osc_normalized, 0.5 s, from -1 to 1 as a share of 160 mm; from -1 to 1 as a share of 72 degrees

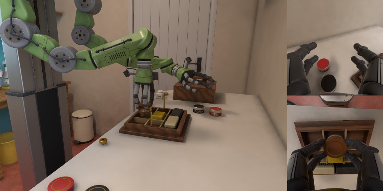R 474 -2 84, 0 0 -100, -6 100 0, 43, tips 19 -29 146, 18 30 146, -18 29 147, -18 -29 146. L 686 189 141, 83 -49 -28, -51 -86 0, 86, tips 18 51 147, 18 -51 147, -18 -51 146, -18 50 147. Base. Camera 763 -740 333, -36 90 -26, 93 37 0

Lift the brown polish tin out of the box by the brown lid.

[0.091, -0.005, 0.357, 0.001, -0.002, 0.021, 0.55, 0.000, 0.000, 0.000, 0.000, 0.000, 0.000, 0.000, 0.000, 0.000, 0.000, 0.000, 0.000, 0.000, 0.000, 0.000, 0.000, 0.000, 0.000, -0.36, 0.000, 0.000, 0.000, 0.000, 0.000, 0.000, 0.000, 0.000, 0.000, 0.000, 0.000, 0.000, 0.000, 0.000, 0.000]
